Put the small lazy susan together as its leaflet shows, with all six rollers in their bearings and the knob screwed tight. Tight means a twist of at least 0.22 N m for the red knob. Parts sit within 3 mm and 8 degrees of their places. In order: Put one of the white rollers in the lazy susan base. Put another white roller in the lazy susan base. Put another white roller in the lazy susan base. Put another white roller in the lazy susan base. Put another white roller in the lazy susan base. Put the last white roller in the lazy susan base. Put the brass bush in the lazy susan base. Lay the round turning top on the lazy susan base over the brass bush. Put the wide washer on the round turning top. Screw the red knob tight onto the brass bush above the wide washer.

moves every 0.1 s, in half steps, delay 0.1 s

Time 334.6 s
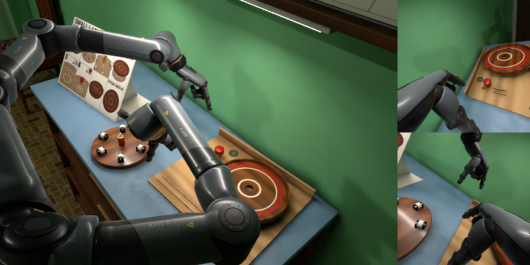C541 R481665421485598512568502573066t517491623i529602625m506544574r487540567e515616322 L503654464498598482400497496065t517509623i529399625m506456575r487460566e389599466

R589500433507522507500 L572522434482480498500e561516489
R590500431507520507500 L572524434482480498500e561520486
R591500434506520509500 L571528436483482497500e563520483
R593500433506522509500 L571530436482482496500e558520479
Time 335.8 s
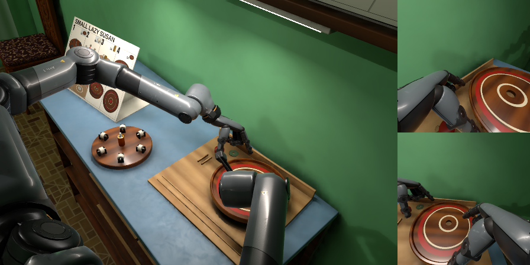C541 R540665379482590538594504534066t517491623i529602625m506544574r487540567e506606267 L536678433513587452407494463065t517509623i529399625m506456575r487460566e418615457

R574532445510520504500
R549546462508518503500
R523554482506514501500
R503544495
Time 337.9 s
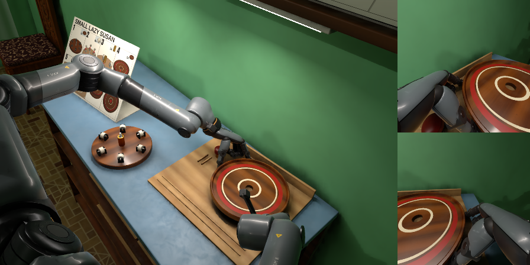C541 R553687373486587548598505519066t516491623i529602625m506544574r487540567e505614266 L537687429514587453407494463065t516509623i529398625m506456575r487460566e420619455

Rt502500500 L504498490
hold
Lt503499501
hold
R496496507t503501500 Lt504499501
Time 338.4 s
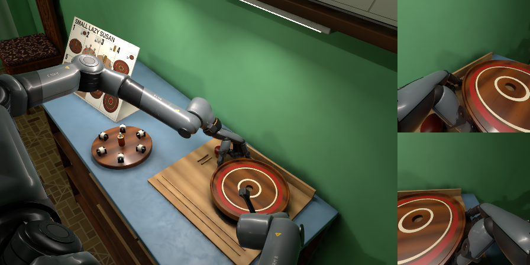C541 R553687373486587547598505519066t515490623i529602625m506544574r487540567e506615267 L537687429514587453408494462066t515510623i529398625m506456575r487460566e420619454

R496490507t504501500 L501490491
R496480507i500499500 L501482491t505498501
R496466507 L501470491
R497454508t505500500 L499458490498500499500
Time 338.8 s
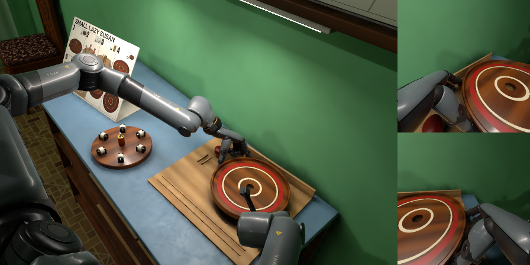C541 R553685373486587547598505519065t515491622i529602625m506544574r487540567e505614266 L537685429514587453408494462066t515510623i529398625m506456575r487460566e420619455

R498444511502494501500i500498501 L492444490498496499500t505498500
R495436516502490501500t505501500 L481434493500492500500t506499500e475460517
R477440526500488500500t506504501 L460436501500490500500
R454450535500488500500t506505502 L438450508498490499500
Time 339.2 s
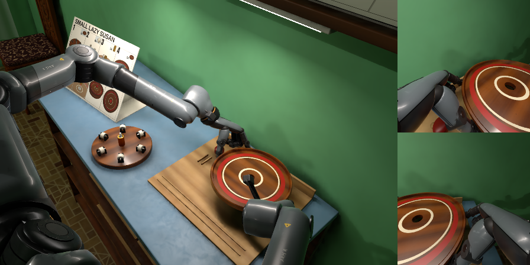C541 R553673374484587547597505523065t516492622i529603625m506544574r487540567e505609265 L534673430516587453409494458065t516509623i529397625m506456575r487460566e416613457

R437468543502488501500 L422472515498490499500
R433480548503486499500 L416484521498490499500t505499500
R432492549503486499500t506504501 L415494520498490499500t506498500
R432496549500488500500t506503500i500497501 L416498521500490500500t506497500i500502500
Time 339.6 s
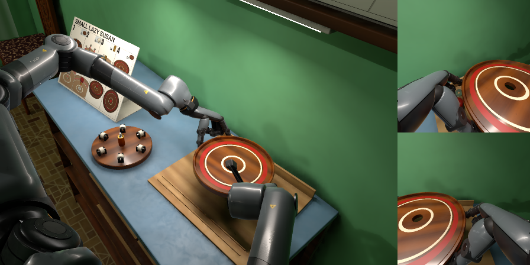C541 R541668382480587545595505532064t516492623i529603625m506544574r487540567e506608266 L517668435520587455413494450065t517509622i529397625m506456575r487460566e400609465

R430498548500488500500 L416500521499490502500t506497501e417484512
R428498547502488501500e515514528 L416498521497490501500e419478506
R426496546502488501500t506502501i500496501 L415496520498490499500i500502501
R428494547502488501500 L415494520500490500500
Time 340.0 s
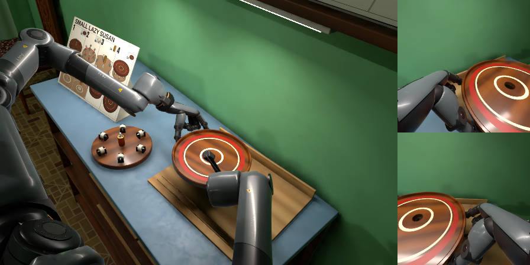C541 R527669391476587543592505540063t517494622i529603625m506544574r487540567e508611271 L499668442524587456418494443064t517508622i529398624m506456575r487460566e382607467

R426498546500488500500 L414496521500488500500t505497501
R429496545500486500500 L416496521498488499500i499504501
R426496546502488501500 L416498521497490501500
R425496548502488501500 L419498520499490502500
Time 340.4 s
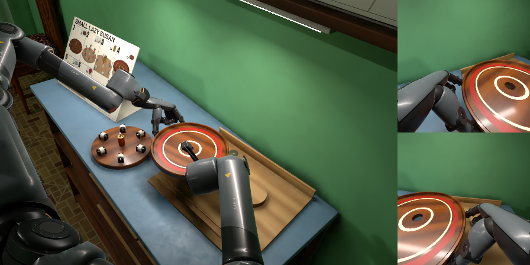C541 R513669399472587541587505548064t517492623i529602625m506544574r487540567e511615278 L480668448528587459424494436064t517508623i529398625m506456575r487460566e362602465

R426496546500488500500 L419498520500490500500
R428496547500488500500 L418498522500488500500
R430496548502488501500 L417498524500488500500
R435496547503488499500 L420498523500490500500
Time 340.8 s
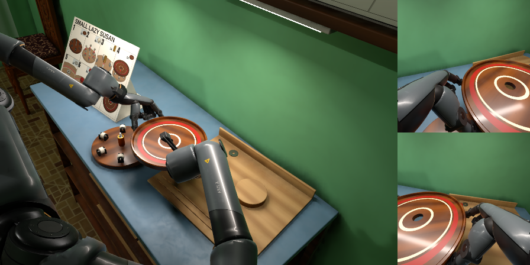C541 R498668409468587538583506555064t518493623i529602625m506544574r487540567e514619288 L462668455531587462429494429064t517508622i529398625m506456575r487460566e346594457

R440496543501488498500i500496501 L428498517500490500500
R447498535500490500500 L440498512498492499500
R446496534502492501500 L444498510498492499500i500503501
R439496537502492501500 L438500513499490502500e476458455
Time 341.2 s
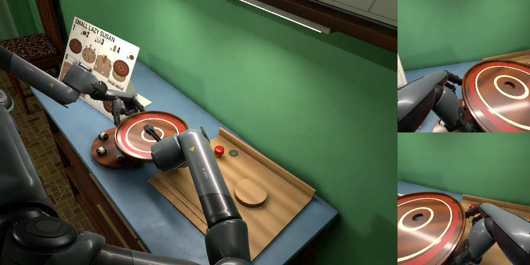C541 R487668417466587536578505562063t518492623i529601625m506544574r487540567e516623299 L447668460534587464434495425063t518507623i529398625m506456575r487460566e335585447

R430496541500490500500i499496501 L429500515500490500500e473458448
R424498547500488500500t504503501i499495501 L422500515498490499500
R423500551500488500500i499494501 L421500517498488499500
R428500547502488501500 L428502517498490499500
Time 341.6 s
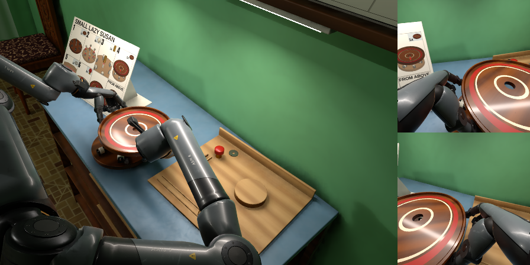C541 R474668425463587533574505568063t517492623i528600625m506544574r487540567e515626311 L430669465537587467441494419063t517507623i529398625m506456575r487460566e329577436

R437504541502490501500i499494502 L438506513500492500500i500504501
R450514530502492501500i500493502 L457516508
R463522517i499492502 L476522504
R478522510 L493522500498500499500
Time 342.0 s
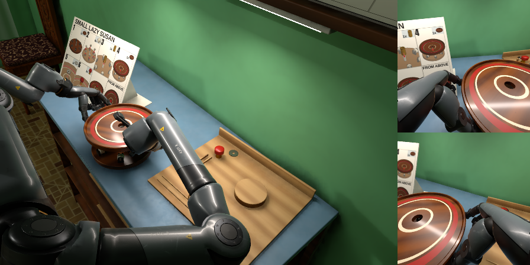C541 R463671432461587531569505572064t517491622i528599626m506544574r487540567e513628323 L417671469539587469446495416063t517507623i529399625m506456575r487460566e323577426

R486518503 L503516495i500504501
R491510499 L507508493i500505501
hold
R492498502t504504501 Li500505501
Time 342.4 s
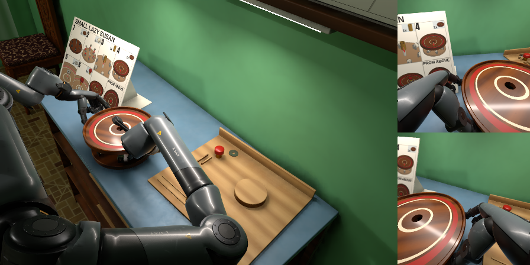C541 R462674433461587531570505572063t517491622i528598626m506544574r487540567e512631324 L416674470539587469446494416063t517508623i528400625m506456575r487460566e322580427

Ri499494501 Li500506501
Lt506497501
Li499507502
Li499507502
Li499508502
hold
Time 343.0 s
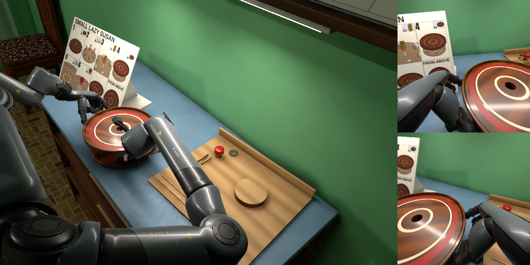C541 R462675433461587531569505572063t517491622i528597626m506544574r487540567e512631324 L416674470539587469446494416063t517509622i528402626m506456575r487460566e322580427

hold
Ri499494501
Lt505496501
hold
Li500505501
Ri499494501
hold
Li500504501
Ri499494501
Ri499493501 Lt504496501
Rt504504501 Li499504500
Li500503500
hold
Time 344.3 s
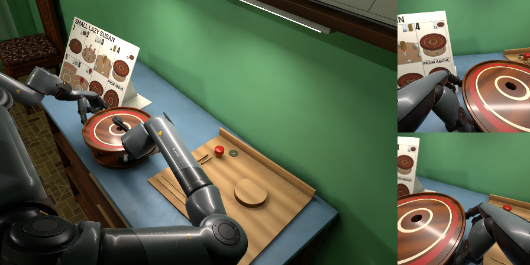C541 R462675433461587531570505572062t517491622i528595626m506544574r487540567e512631324 L416674470539587469446494416063t517509622i528403626m506456575r487460566e322580427

hold
Ri500493501 Li500503501
Li499504501
Li499505501
Li499506501
Ri499493502
hold
Ri499492501 Li499506501
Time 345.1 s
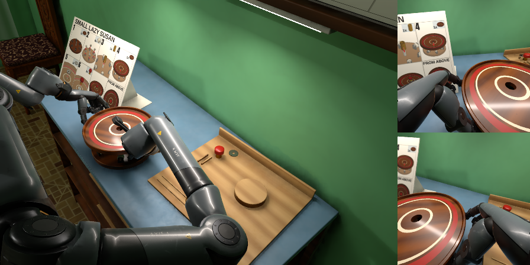C541 R462675433461587531570505572061t517491622i528594627m506544574r487540567e512631324 L416674470539587469446494416062t517508622i528404626m506456575r487460566e322580427

Ri499493501
Rt503504501i499496500
Ri500499500 Li499506501
Ri500499500
Ri500499500
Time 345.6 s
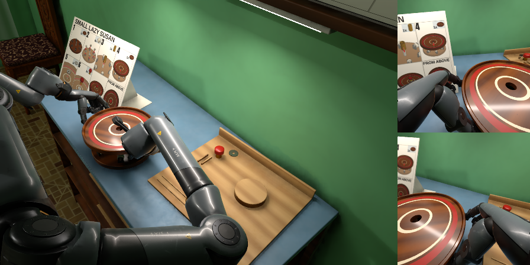C541 R462675433461587531570505572060t517492623i528593627m506544574r487540567e512631324 L416674470539587469446494416061t517508622i528405626m506456575r487460566e322580427

Ri500499500 L507498493
Ri500499500 Li499506501
Ri500499500
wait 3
Rt505502501
hold
Ri500498501
hold
Ri500497500
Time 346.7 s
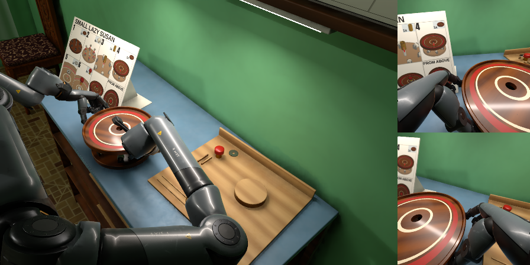C541 R462675433461587531569505572059t517494623i528595626m506544574r487540567e512631324 L416674470539587469446494416061t517508622i528406626m506456575r487460566e321580427

Rt505502500 Li499506501
Ri500498500
hold
Rt505502501i500498501
hold
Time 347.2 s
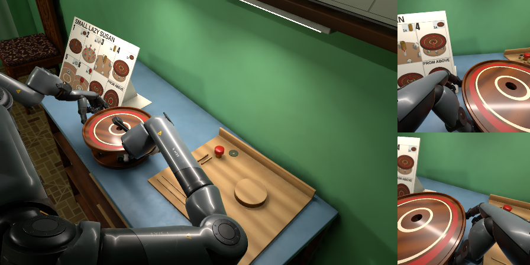C541 R462675433461587531569505572059t517494623i528595626m506544574r487540567e512631324 L416674470539587469446494416060t517508622i528406627m506456575r487460566e322580427

hold
Li500505501
Rt505502500
Ri500498500
Rt505502501 Li500505501
Ri500499500 Li500504501
hold
Li500504500
Li500503500
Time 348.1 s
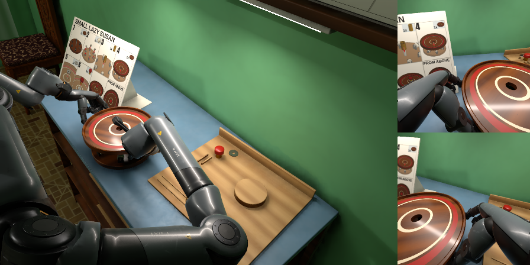C541 R462675433461587531569505572060t517493623i528595626m506544574r487540567e512631324 L416674470539587469446494416061t517508622i528405627m506456575r487460566e321580427

Li500502500
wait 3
R492496502500500500500
Ri500498500
hold
Li500503501
hold
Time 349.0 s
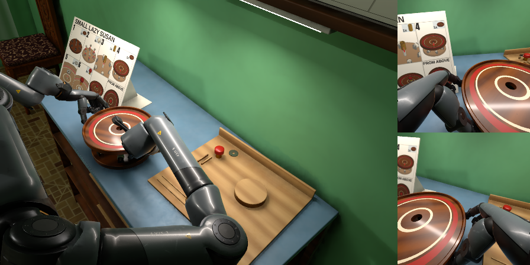C541 R462675433461587531569506572059t517493623i528594626m506544574r487540567e512631324 L416674470539587469446494416061t517508622i528405626m506456575r487460566e322580427

Ri500498501
Ri500497501
Li500503500
hold
R492498502 Li500502500
hold
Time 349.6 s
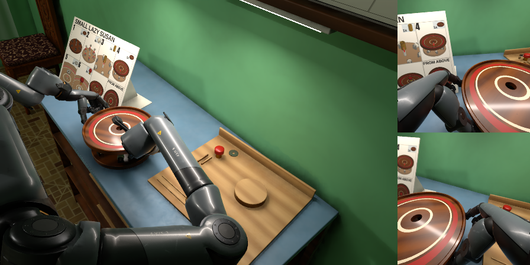C541 R462675433461587531569505572059t517493623i528594626m506544574r487540567e512631324 L416674470539587469446494416060t517508622i528405626m506456575r487460566e322580427

hold
hold
Ri500498500 Li500503501
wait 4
Ri500498501 Li500503500
Ri500497501
Li500502500
hold
Ri500497500
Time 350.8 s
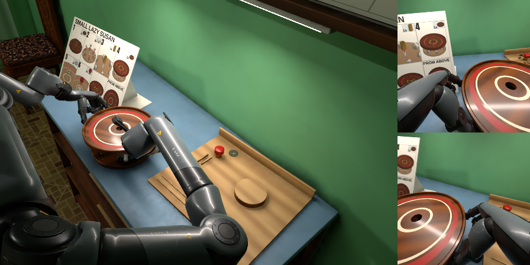C541 R462675433461587531570505572059t517493623i528595627m506544574r487540567e512631324 L416674470539587469446494416060t517508622i528405626m506456575r487460566e322580427

Ri500498500 Li500503501
Rt504502500
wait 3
Ri500498501
Ri500497501
Lt505497501
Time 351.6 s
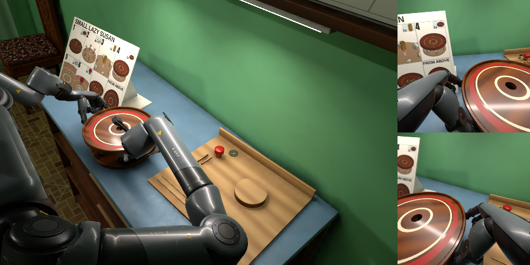C541 R462675433461587531570505572059t517494623i528595626m506544574r487540567e512631324 L416674470539587469446494416061t517508622i528405626m506456575r487460566e322580427

Li500503500
Ri500497500
Ri500498500 Li500502500
hold
Ri500499500 Li500502501
Li500503501
Ri500498500
hold
Ri500497501
hold
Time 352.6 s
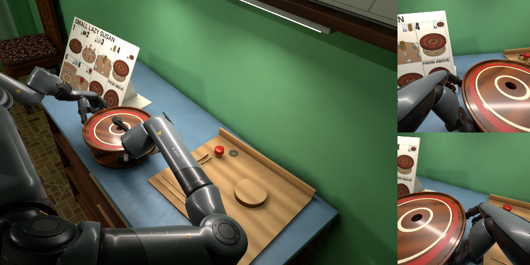C541 R462675433461587531569505572058t517494623i528595626m506544574r487540567e512631324 L416674470539587469446494416060t517507623i528405626m506456575r487460566e322580427

Rt505501501i500496501
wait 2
R492500502501498498500t505502500 L507502493501502498500
R492504502504498498500 L507506493
R490510501 L506510494502500497500
R490514501t505503501 L507514493501500498500i500503500
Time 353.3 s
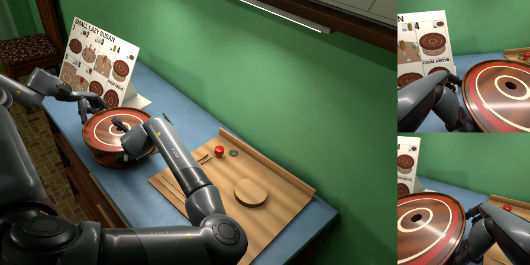C541 R462675433462587532569504572059t518493623i528594626m506544574r487540567e512631324 L416675470539587469446495416060t517508623i528405626m506456575r487460566e321582427

R490516501500500500500t504502501i500498500 L507516493
R492516502 L507518493
R492518502 L507518493
R490518501i500497501 L505516492
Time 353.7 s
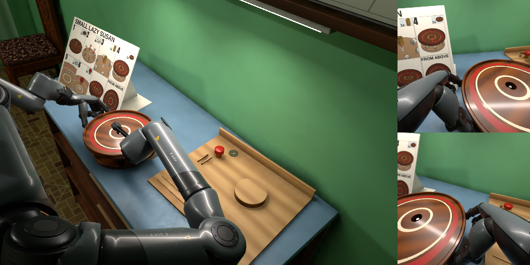C541 R462679433462587532570504572059t518494623i528594626m506544574r487540567e511633324 L416679470540587469446495416060t517508623i528406626m506456575r487460566e320586428

R492514502 L507514493i500503501
R493512503 L507512493
R493510503t504502500 L507510493i500504501
R492508502 L507508493
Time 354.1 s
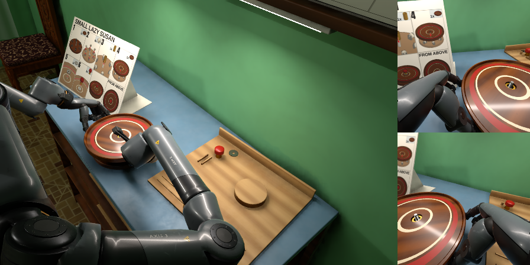C541 R462683433462587532570504572059t518493623i528594627m506544574r487540567e511634323 L416683469540587469446495416060t517508623i528405626m506456575r487460566e319590429

R492504502t504502501
Rt504502501i500498500
hold
hold
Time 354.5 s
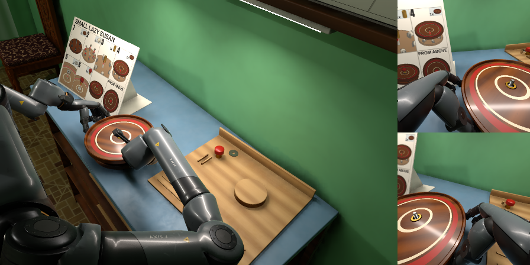C541 R462684432462587532570503572059t517493623i528594627m506544574r487540567e511635323 L416684469540587470446496416060t517508623i528406626m506456575r487460566e319592429

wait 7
Ri500497501 Lt504497501
hold
hold
hold
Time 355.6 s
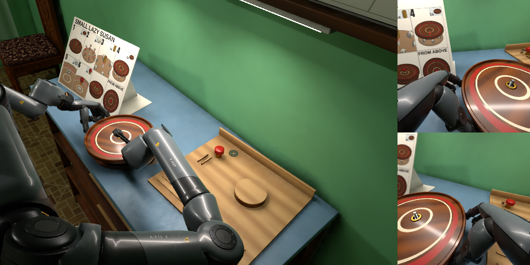C541 R462684433462587532570503572059t517493623i528594626m506544574r487540567e511635323 L416684469540587470446496416060t517508623i528406626m506456575r487460566e319592429

Ri500497500
Ri500498500
Li500503500
Rt503502500i500499500
hold
Rt503502501
Li500503501
Rt504502501i500498501
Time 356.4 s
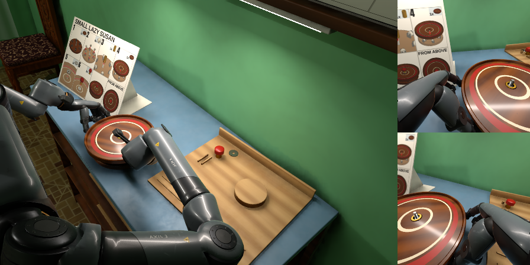C541 R462684433462587532570503572059t517494623i528594626m506544574r487540567e511635323 L416684469540587470446495416060t517507623i528406626m506456575r487460566e319592429

Rt504502501i500497501 Li500504501
Rt504501500
hold
hold
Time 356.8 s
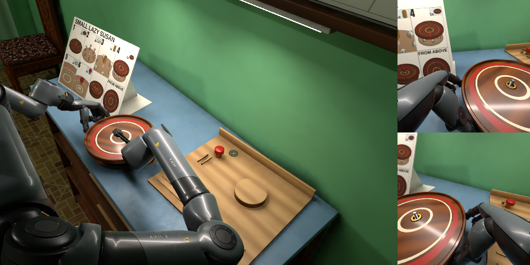C541 R462684433462587532570503572059t517493623i528595627m506544574r487540567e511635323 L416684469540587470446496416060t517508623i528406626m506456575r487460566e318592429

Ri500498500
Rt504502501
Lt503497501
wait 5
Ri500497500
Ri500497501
hold
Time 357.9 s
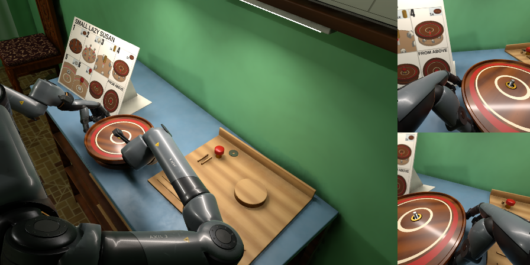C541 R462684433462587532570503572059t517493623i528594626m506544574r487540567e511635323 L416684469540587470446496416060t517508623i528406626m506456575r487460566e318592429

hold
Li500503501
hold
hold
Ri500497500
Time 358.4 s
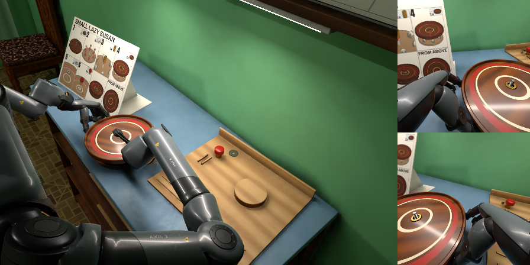C541 R462684433462587533570503572059t517493623i528595627m506544574r487540567e511635323 L416684469540587470446496416061t517508623i528405627m506456575r487460566e319592429

Ri500498500 Li500503500
hold
Li500502500
Lt504497500i500501500
hold
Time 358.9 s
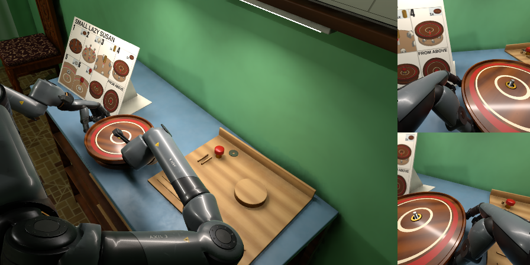C541 R462684433462587532570503572059t517493623i528594626m506544574r487540567e511635323 L416684469540587470446496416060t517507623i528405626m506456575r487460566e318592429

Rt505502500
Lt504498501
Li500503501
Rt504502501i500497501
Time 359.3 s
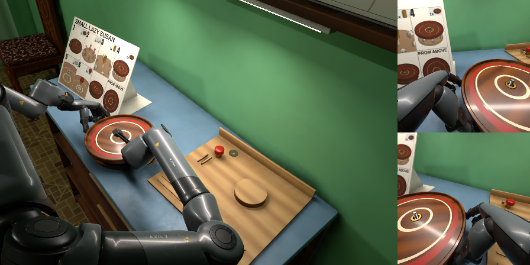C541 R462684433462587532570503572058t518494623i528594626m506544574r487540567e511635323 L416684469540587470446496416059t517506623i528405626m506456575r487460566e318592429

Li500504501
hold
Rt504502500
Rt504502500i500497500
hold
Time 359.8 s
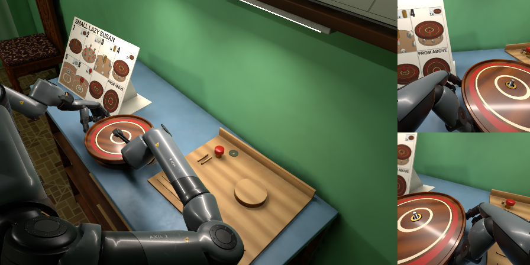C541 R462684433462587533570503572059t517494623i528595627m506544574r487540567e511635323 L416684469540587470446496416060t517507623i528405626m506456575r487460566e318592429

Rt504502501i500498500
Li500503500
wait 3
Rt504501501i500497501 Li500503501
hold
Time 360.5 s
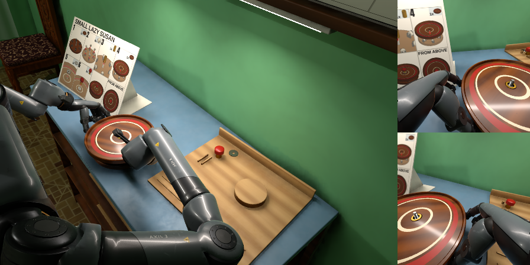C541 R462684433462587532570503572059t517494623i528594626m506544574r487540567e511635323 L416684469540587470446495416059t517507623i528406626m506456575r487460566e319592429

Rt504501500 Li500504501
Rt504502500
hold
hold
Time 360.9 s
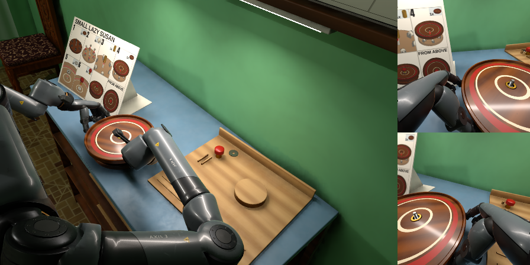C541 R462684433462587533570503572059t517493623i528594627m506544574r487540567e511635323 L416684469540587470446496416059t517507623i528406626m506456575r487460566e318592429

Rt504502501i500498500
hold
Ri500499500
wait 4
Ri500498500
hold
hold
Ri500498501
Ri500497501
hold
hold
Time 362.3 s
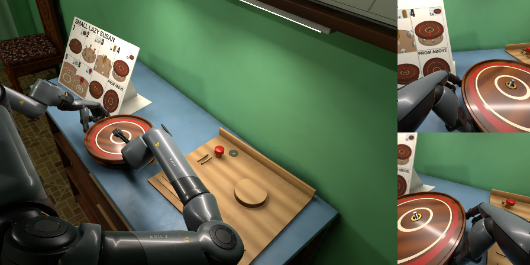C541 R462684433462587532570503572059t517493623i528594626m506544574r487540567e511635323 L416684469540587470446496416059t517507623i528406626m506456575r487460566e318592429

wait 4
Rt503502500i500498500
hold
Rt503504501i500497501 Lt504496501i500505501
R494500501t503499500i500502500 L505500496t504501500i500499500
R496502500t503497499i500502499 L501502498i500498499
R500502496t504498500i500502499 L497502501i500498499
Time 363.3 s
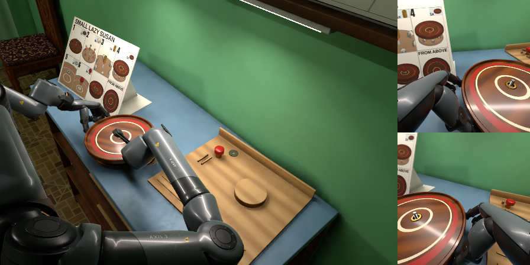C541 R462684433462587533570503572060t517494623i528596626m506544574r487540567e511635323 L416684469540586470446496416060t518508623i528405626m506456575r487460566e318592429

R504500493i500502499 L495500504i500498499
R510498492t502499500i500503500 L490496508i500496500
R511494490i501507499 L489494510i501493499
R507486493t498497500i501506499 L491486506t498503500i501494499
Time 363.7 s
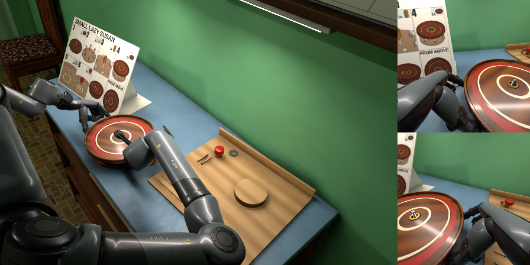C541 R463684431462587532569503572063t521492623i528600625m506544574r487540567e511635322 L415684470540586469445496416063t521508623i528400625m506456575r487460566e319591429

R502476497t497496500i501504499 L496476502t496504499i500496498
R502460501i500502499 L499462502t496504499
R502446501 L500450500
R500442500t499499500 L500446500
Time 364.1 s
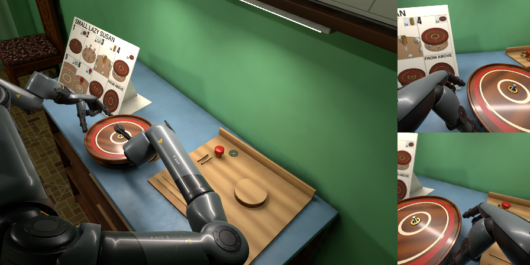C541 R464677431462587532569503572069t518488622i529603624m506544574r487540567e512632321 L414678471540586469445496416068t517512622i529399625m506456575r487460566e319585427

R499446497 L501446498
R501462498 L500464500
L500486500
L502498501
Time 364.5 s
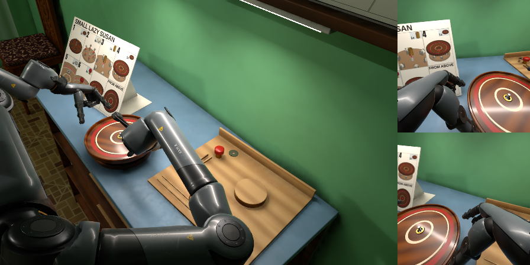C541 R464668430462587532569504572069t517487622i529601625m506544574r487540567e514626321 L414668471540587470446495416069t517513622i529399625m506456575r487460566e322575423

hold
L500500500
hold
hold
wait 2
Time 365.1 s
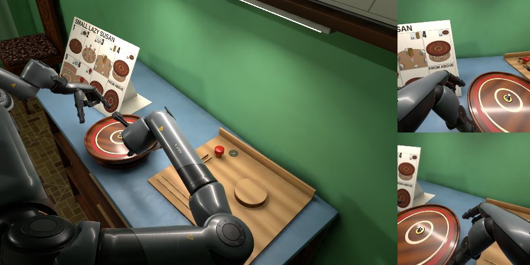C541 R464668430462587532569504572069t517487622i529601625m506544574r487540567e514626321 L414668471540586469446495416069t517513622i529399625m506456575r487460566e322575423

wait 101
R521498504t500505502i500499500
R544498509499500497500t500511502i500494500
R569498515495500492500t499513501i499491499
R585498518490500489500t499511499i499492499
